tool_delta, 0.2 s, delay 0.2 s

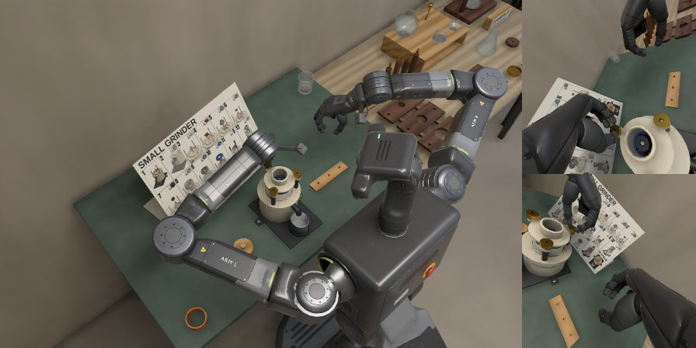R 201 1075 918, 0 100 0, -94 0 33, 26, tips 15 26 124, 24 67 125, 6 67 125, -10 40 66, -22 39 60. L 11 1079 802, -1 100 -1, -5 -1 -100, 12, tips 14 -34 124, 24 -60 125, 6 -61 125, -10 -40 66, -21 -39 60. Base. Camera 2078, -1 82 57, 100 1 0

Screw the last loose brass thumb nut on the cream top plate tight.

R500500501500500500501t500500500i500500500m500500500r500500500l501500499 L499500500500501390501t501500500i500500500m500501500l500500500 B500500500
